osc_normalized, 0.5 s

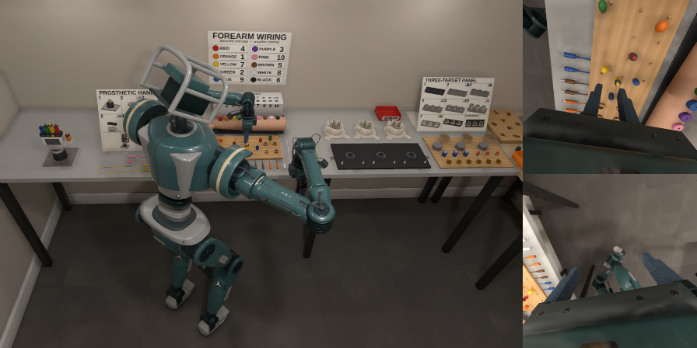R 290 -344 1022, 0 0 -100, -71 -70 0, 110. L 512 76 915, 0 0 -100, 78 62 0, 28. Base. Camera -681 -781 2120, 60 38 -71, 58 -81 6

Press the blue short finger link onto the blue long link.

[0.000, 0.000, 0.000, 0.000, 0.000, 0.000, -1.00, 0.008, -0.010, -0.115, 0.000, 0.000, 0.000, 0.49, 0.000, 0.000, 0.000]
